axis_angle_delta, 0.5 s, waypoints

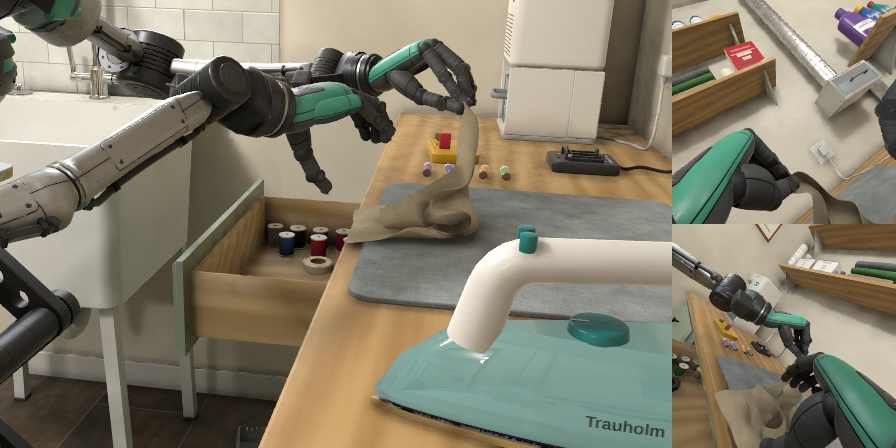R 497 143 275, 37 48 -80, 49 62 61, 72, tips 15 3 124, 21 91 125, 4 90 125, -13 91 122, -27 91 109. L 628 246 333, 77 -38 -52, -46 23 -86, 0, tips 22 -43 124, 17 -52 126, 5 -43 122, -13 -47 121, -28 -49 109. Camera 607 -720 471, -13 94 -31, 99 15 3

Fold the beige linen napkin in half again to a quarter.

right position: 0.0 0.0 0.0; rotation: 0.09 -0.90 -0.43 0.1; thumb: 0.0 0.0 0.0; index: 0.0 0.0 0.0; middle: 0.0 0.0 0.0; little: 0.0 0.1 0.0
left position: 1.7 -0.2 -0.6; thumb: -0.4 -1.9 -0.9; index: 0.3 1.6 -0.6; middle: 0.0 0.0 0.0; ring: 0.0 0.0 0.0; little: 0.0 -0.1 0.0
